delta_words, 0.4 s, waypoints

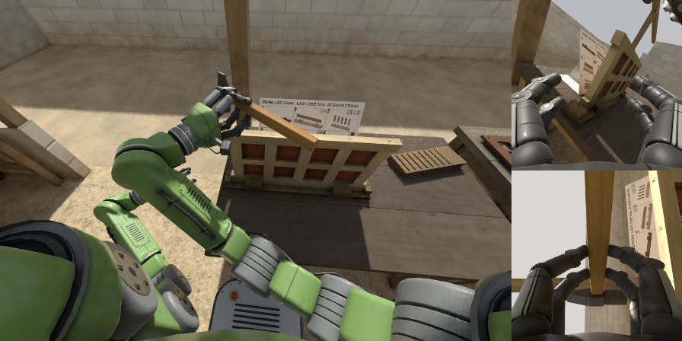R -33 252 387, 67 1 74, 1 100 -1, 19, tips 19 -16 145, 18 19 145, -18 16 146, -18 -15 145. L -241 507 380, 84 -10 53, 44 -44 -78, 94, tips 18 55 147, 18 -55 147, -18 -55 146, -18 55 146. Base. Head 6 53. Camera 1412, 0 80 60, 100 0 0

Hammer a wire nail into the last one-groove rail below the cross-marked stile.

R left 7 up 50 near 10 tipaway 0 close 15t500528484i500457474m500462478r500544469 L near 1 close 1t500501500i500499500m500500500r500500500 B500500500
